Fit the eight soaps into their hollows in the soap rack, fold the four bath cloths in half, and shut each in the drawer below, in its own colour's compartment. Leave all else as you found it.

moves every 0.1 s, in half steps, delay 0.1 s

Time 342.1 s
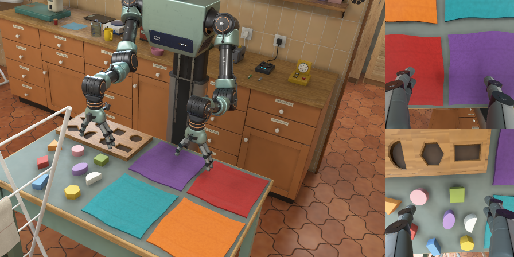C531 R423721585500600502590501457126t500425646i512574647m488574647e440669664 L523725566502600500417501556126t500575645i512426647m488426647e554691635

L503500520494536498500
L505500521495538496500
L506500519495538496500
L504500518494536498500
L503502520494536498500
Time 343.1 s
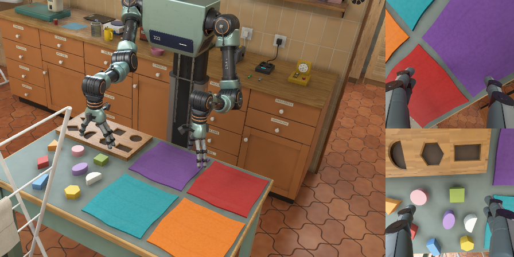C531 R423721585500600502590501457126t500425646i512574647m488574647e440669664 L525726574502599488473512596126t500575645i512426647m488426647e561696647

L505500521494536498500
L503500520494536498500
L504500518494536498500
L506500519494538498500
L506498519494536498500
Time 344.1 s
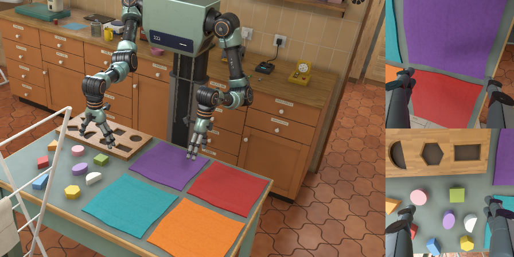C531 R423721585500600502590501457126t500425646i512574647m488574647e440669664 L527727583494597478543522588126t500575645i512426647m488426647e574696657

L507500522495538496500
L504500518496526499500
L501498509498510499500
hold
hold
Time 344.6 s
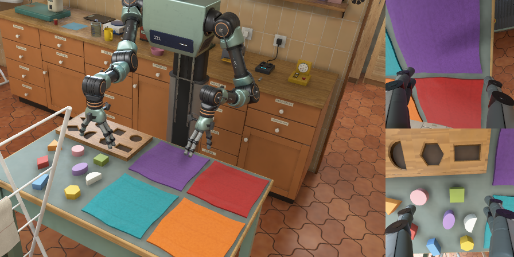C531 R423721586500600501590501457126t500425646i512574647m488574647e440669664 L528728586491597477562524575126t500575645i512426647m488426647e581694660

hold
hold
L501496504
L500496506
hold
hold
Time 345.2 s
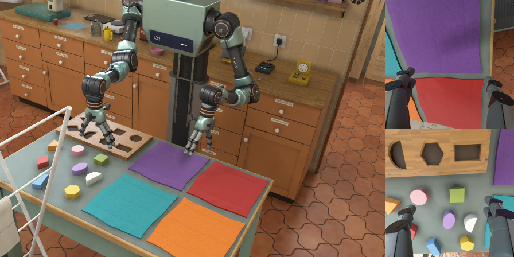C531 R423721585500600501590501457126t500425646i512574647m488574647e440669664 L528727587491597477562523575126t500575645i512426647m488426647e581694660

L501498504500504500500
L503498516501516498500
L508500526499530496500
L512502532498536493500
L511500534498536493500
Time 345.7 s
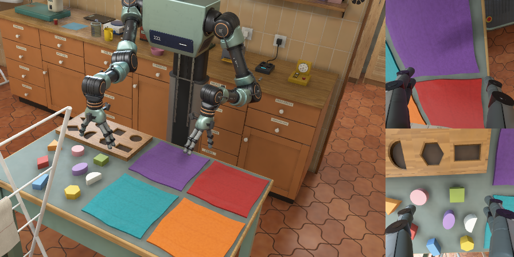C531 R423721585500600502590501457126t500425646i512574647m488574647e440669664 L528728589490597478568523570126t500575645i512426647m488426647e584693661

L509500533498538493500
L509500533498538493500
R499498502 L509500533498538493500
L511500534500536494500
L509502533500536494500
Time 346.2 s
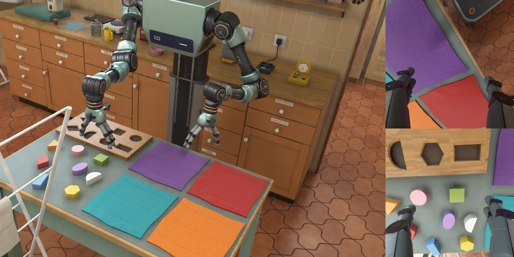C531 R423721585500600502590501457126t500425646i512574647m488574647e440668663 L531728598489597480591518538126t500575645i512426647m488426647e592689665

L510502531498536493500
L508502531498536493500
L509504533499536491500
L509504533498536493500
L509502533500536494500
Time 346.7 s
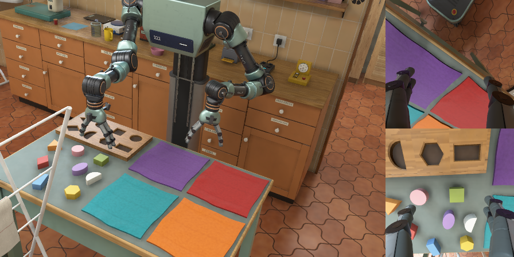C531 R423721585500600501590501457126t500425646i512574647m488574647e440668663 L533730607490598483599511504126t500575645i512426647m488426647e598686669

L510500531500536494500
L510500531498538493500
L509500533498538493500
L509502533498536493500
L509502533498536493500
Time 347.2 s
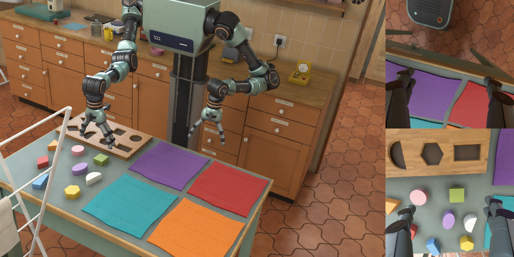C531 R423721585500600502590501457126t500425646i512574647m488574647e440668663 L536731615490598486595505469126t500575645i512426647m488426647e604681673

L509502533500538494500
L509502533501538492500
L511502534499536491500
L511502534498536493500
L510502531498534493500
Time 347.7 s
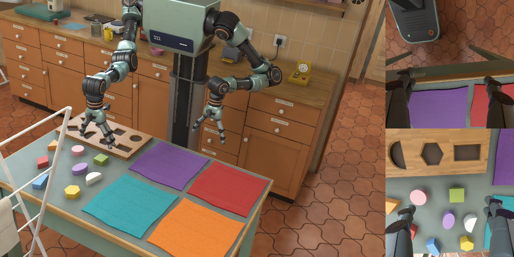C531 R423721585500600502590501457126t500425646i512574647m488574647e440668663 L539732625493599488578499438126t500575645i512426647m488426647e607678678

L506502525499528496500
L504502518499520496500
L503502510499512497500
hold
hold
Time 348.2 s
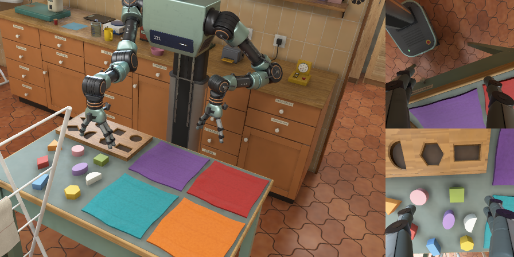C531 R423721585500600501590501457126t500425646i512574647m488574647e440668663 L541733630494599489562495422126t500575645i512426647m488426647e608676683

hold
R499494504 L499494502
R499484504e500486500 L499482502e499488497
R499470502e500468500 L499468502e498472499
R501456503e498458499 L499456504e501458496
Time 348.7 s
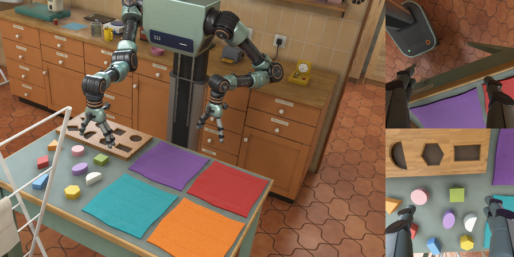C531 R423720585500600502590501457126t500425646i512574647m488574647e440668663 L541732630494599489562495421126t500575645i512426647m488426647e609675682

R501446504e501456498 L501446504e510450484
R499448504e500458500 L501450503e507454487
R499460504e498460499 L499460502e499464497
R499462504e498460499 L499462502e496466501
R499458504e498458499 L499458502e499460497
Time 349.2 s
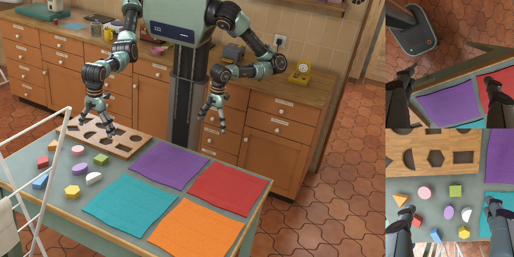C531 R423707585500600501590501457126t500425646i512574647m488574647e440657663 L541719630494599489562495422126t500575645i512426647m488426647e610663681

R499460504e498458499 L499460502e497462501
R499460504e498458499 L501460504e497464501
R499460502e498458499 L501460504e498462499
R499462502e498460499 L499464502e495466502
R501476504e497464501 L499474502e486478514
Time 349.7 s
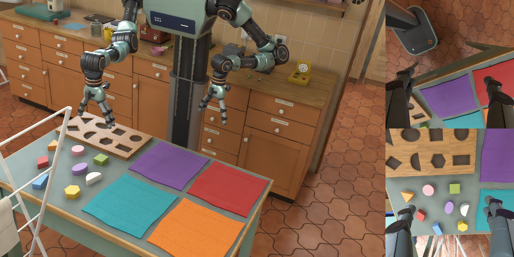C531 R423697585500600501590501457126t500425646i512574647m488574647e440645663 L541709630494599489562495422126t500575645i512426647m488426647e610652681

R499488504 Le487490512
hold
hold
L499496502500500500500
hold
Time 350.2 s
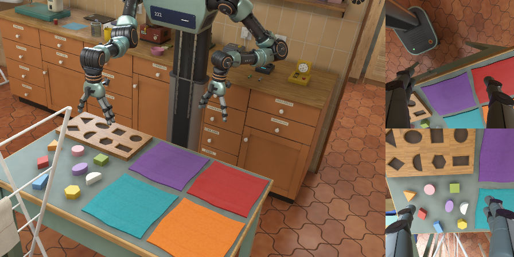C531 R423693586500600502590501457126t500425646i512574647m488574647e440641663 L541705630494599489562495422126t500575645i512426647m488426647e608649683

B501501500
B507504500
B516511500
B527518500
B537524500
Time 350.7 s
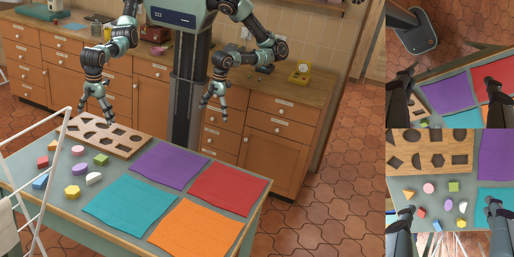C531 R423693584500600501590500457126t500425646i512574647m488574647e441641659 L541705629494599488562495422126t500575645i512426647m488426647e609649679

B545529500
B550533500
B553535500
B551533500
B549532500
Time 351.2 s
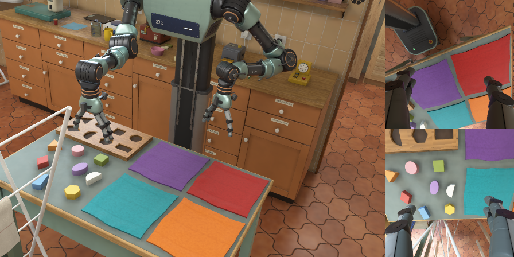C531 R427694552500600502590501457126t500425646i512574647m488574647e444641631 L545706597494599489562495422126t500575645i512426647m488426647e612649650

B544529500
B537524500
B529518500
B518512500
B507505500
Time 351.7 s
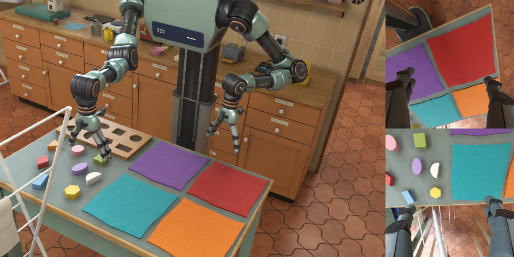C531 R430694525500600502590501457126t500425646i512574647m488574647e447641604 L548706570494599489562495422126t500575645i512426647m488426647e616648624

hold
hold
L499498504
hold
hold
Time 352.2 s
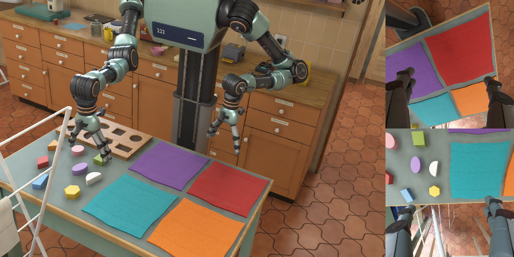C531 R430693525500600501590500457126t500425646i512574647m488574647e448641602 L548705570494599489562495422126t500575645i512426647m488426647e616649622

hold
hold
hold
R496506516500502500500t500504500i500496500m500496500
R496518522500506500500t500512500i500488500m500488500 L499498502
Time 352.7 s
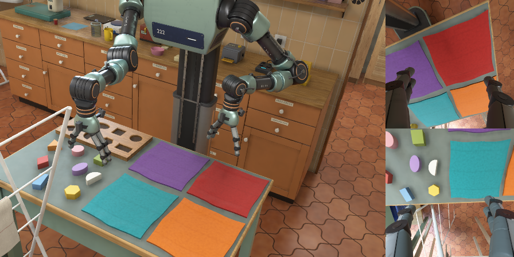C531 R430693524500600502590501457126t500425646i512574647m488574647e448641602 L548705569494599489562495422126t500575645i512426647m488426647e616649621

R494520521500506500500
Rt500510499i500489499m500489499
R503492497500498500500t500507499i500490499m500490499
Rt500506500i500489500m500489500
Rt500506500i500488500m500488500
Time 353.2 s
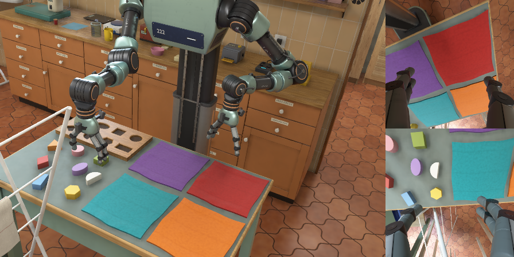C531 R429697527500600502589501454101t500439645i512558647m488558647e448644604 L548705568494599489562495422126t500575645i512426647m488426647e616649621

Rt500506500i500487500m500487500
Rt500508500i500488500m500488500
Rt500508500i500488500m500488500 L499498504
Rt500509500i500489500m500489500
Rt500509500i500495500m500495500
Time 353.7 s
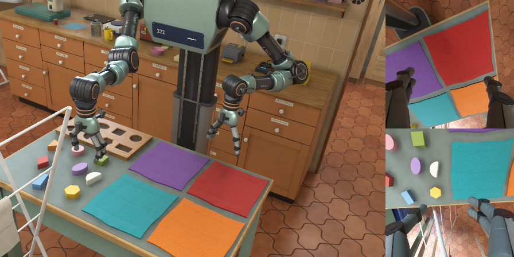C531 R429695526500600502589501455074t500449646i512540647m488540647e448643604 L548705569494599489562495422126t500575645i512426647m488426647e616649621

R499498502t500509500i500495500m500495500
Rt500509500
Rt500501500i500498500m500498500
Rt500511498i500490498m500490498
Rt500505500i500499500m500499500
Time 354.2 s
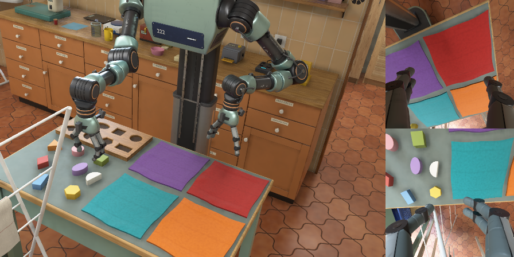C531 R429695526500600502589501455054t500461646i512533647m488533647e448643604 L548705569494599489562495422126t500575645i512426647m488426647e616649621

Rt500502500i500504500m500504500
R492502512500502500500i500507501m500507501
R482510526
R471520545500504500500
R458524557498508499500
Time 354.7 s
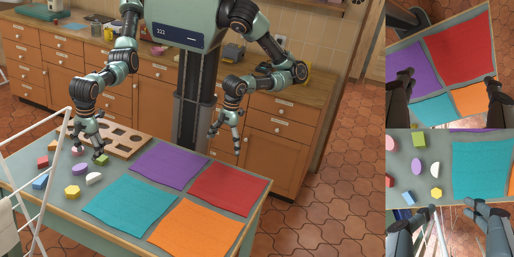C531 R428696528500600501589501454053t500464645i512534647m488534647e448645605 L548706569494599489562495422126t500575645i512426647m488426647e616649621

R455534567498512499500
R460544571501512498500
R465556573501514498500
R469562570500514500500
R472564571502514501500
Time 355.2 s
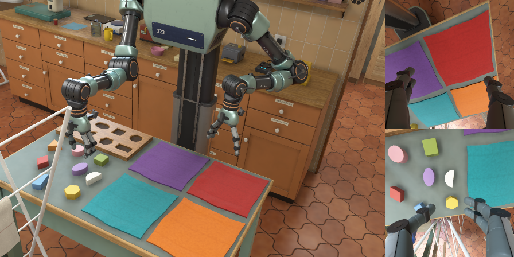C531 R417707545501600501584499445054t500464645i512535647m488535647e446659620 L548705569494599489562495422126t500575645i512426647m488426647e616649621

R476564572500516500500
R481564565500514500500
R484564552499508502500
R490556533
R496544516500502500500
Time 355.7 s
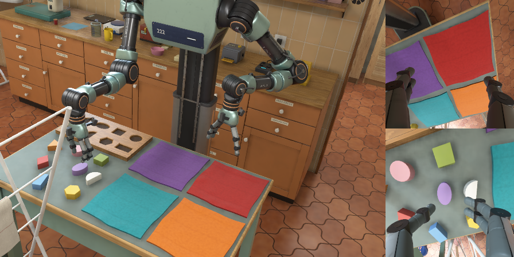C531 R411726562501600501576500435054t500464645i512535647m488535647e444668635 L548705569494599489562495422126t500575645i512426647m488426647e616649621

R498524506
R499508502
R501500503
hold
hold
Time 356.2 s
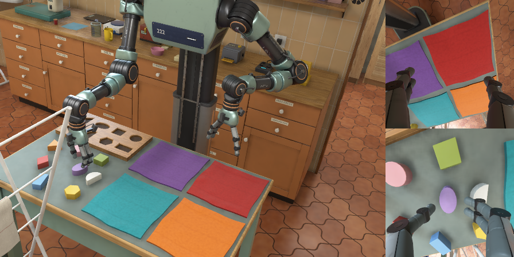C531 R411732564501600501576500435054t500464645i512535647m488535647e444669637 L548705569494599489562495422126t500575645i512426647m488426647e615649621

hold
hold
R499496504
hold
hold
R499506502
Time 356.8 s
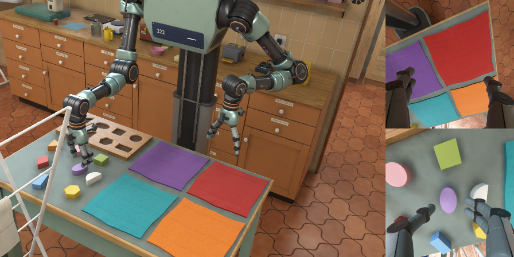C531 R411732564501600501576500435054t500464645i512535647m488535647e444669637 L548705569494599489562495422126t500575645i512426647m488426647e615649621

R499514502
R499520504
R497526503
R497528503500498500500
R497528501
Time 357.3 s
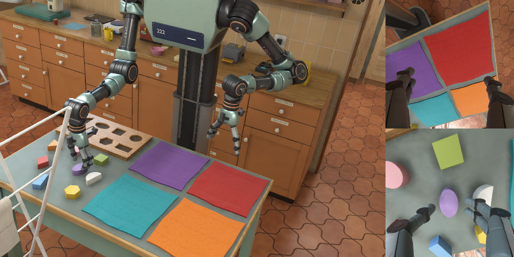C531 R410736565501600501576500435054t500464645i512535647m488535647e443669637 L548705569494599489562495422126t500575645i512426647m488426647e615649621

R497520501
R499514502
R499506502
hold
hold
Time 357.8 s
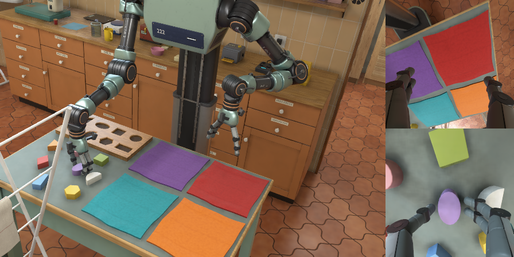C531 R410742565501600501576500435054t500464645i512535647m488535647e442668636 L548705569494599489562495422126t500575645i512426647m488426647e615649621

Rt500505500i500495500m500495500
hold
Rt500505500i500495500m500495500
Rt500505500i500495500m500495500
Rt500505500i500495500m500495500
Rt500505500i500495500m500495500
